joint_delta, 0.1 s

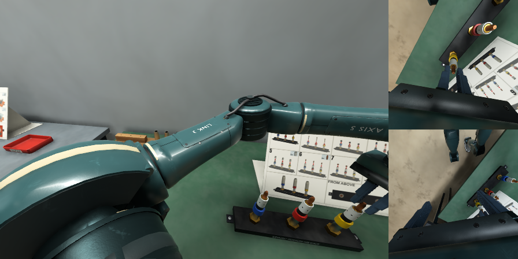R joints 114 48 -67 118 -53 115 -98, 300 -185 341, 0 0 -100, 0 100 0, 110. L joints 96 -2 -87 61 -87 95 -140, 512 -58 169, 2 1 -100, 40 92 1, 17. Torso joints 377. Base. Head 50 32. Camera 87 69 487, 55 65 -53, 77 -64 0

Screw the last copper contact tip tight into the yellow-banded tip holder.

L501502495506501496784500 B500500500
